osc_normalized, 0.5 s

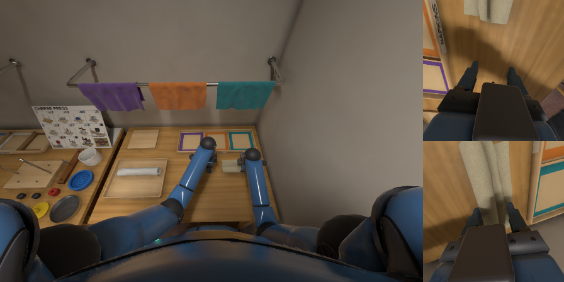R 496 -205 64, 26 0 -97, 97 -2 26, 60. L 489 2 85, 0 0 -100, -100 3 0, 66. Base. Camera 103 -2 857, 59 -2 -80, -3 -100 0

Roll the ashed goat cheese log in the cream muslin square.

[0.021, 0.000, -0.127, -0.001, -0.050, 0.000, -0.27, 0.000, 0.000, 0.000, 0.000, 0.000, 0.000, -0.40, 0.000, 0.000, 0.000]
